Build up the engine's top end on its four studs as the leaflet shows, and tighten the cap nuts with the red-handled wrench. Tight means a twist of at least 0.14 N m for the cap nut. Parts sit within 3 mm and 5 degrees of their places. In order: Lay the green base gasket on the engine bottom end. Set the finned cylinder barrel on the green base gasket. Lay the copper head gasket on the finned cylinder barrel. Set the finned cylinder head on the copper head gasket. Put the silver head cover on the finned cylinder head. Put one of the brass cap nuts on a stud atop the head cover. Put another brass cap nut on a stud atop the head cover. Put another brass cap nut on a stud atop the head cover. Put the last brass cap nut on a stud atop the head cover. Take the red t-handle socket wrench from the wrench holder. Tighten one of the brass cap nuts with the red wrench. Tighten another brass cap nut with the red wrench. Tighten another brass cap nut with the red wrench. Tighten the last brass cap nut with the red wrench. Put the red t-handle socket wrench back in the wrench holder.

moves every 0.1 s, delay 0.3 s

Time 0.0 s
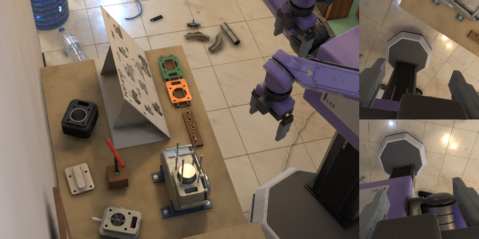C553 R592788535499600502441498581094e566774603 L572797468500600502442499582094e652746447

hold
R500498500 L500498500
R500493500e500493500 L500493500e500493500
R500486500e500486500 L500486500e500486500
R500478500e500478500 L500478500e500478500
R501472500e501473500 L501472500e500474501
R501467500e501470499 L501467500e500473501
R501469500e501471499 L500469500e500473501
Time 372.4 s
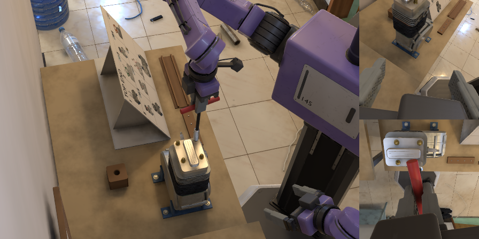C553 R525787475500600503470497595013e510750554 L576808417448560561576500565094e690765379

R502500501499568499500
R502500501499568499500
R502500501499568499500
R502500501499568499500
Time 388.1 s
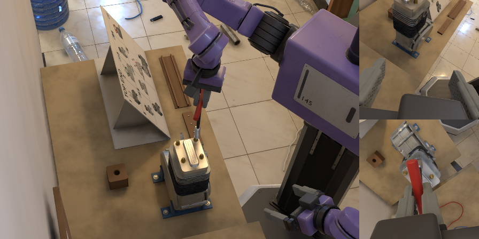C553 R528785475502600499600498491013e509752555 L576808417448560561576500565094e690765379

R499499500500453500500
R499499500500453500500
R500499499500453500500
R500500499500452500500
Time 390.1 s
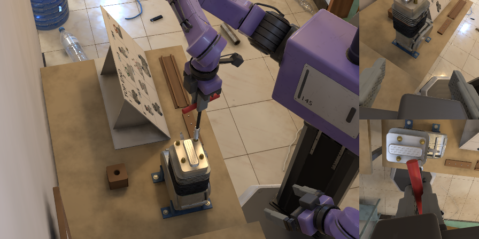C553 R526785474499600502444498583013e510749554 L576808417448560561576500565094e690765379

hold
hold
R500500500
hold
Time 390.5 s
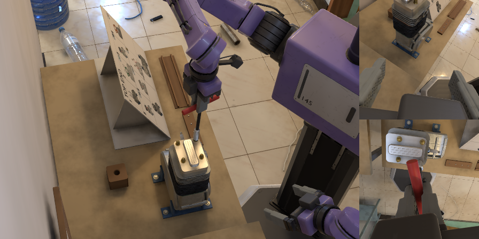C553 R526787474499600503444498583013e510749554 L576808417448560561576500565094e690765379

hold
R500500501500508500500
R500500501500517500500
R500500502500529500500
R500500502500538500500
R500500502500543500500
R500500502500545500500
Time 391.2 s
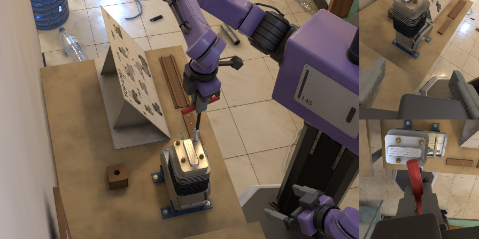C553 R526787474500600502454498589013e510750554 L576808417448560561576500565094e690765379

R500501502500545500500
R500501502500546500500
R501501502500546499500
R501500502501546499500
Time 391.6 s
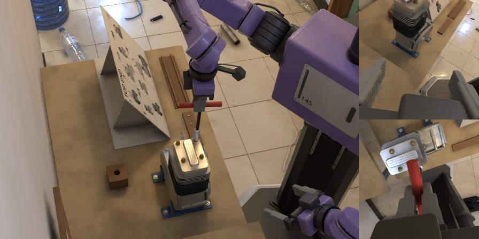C553 R526787475500600502502498600013e510750555 L576808417448560561576500565094e690765379

R501500502501545499500
R501499502500545500500
R501499502500545500500
R502500502500546500500
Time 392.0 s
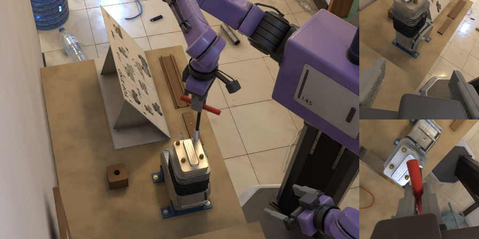C553 R526787475502600501553498585013e509751555 L576808417448560561576500565094e690765379

R502500502500546500500
R502500501501545500500
R503500501501545499500e498505498
R503499501501545499500
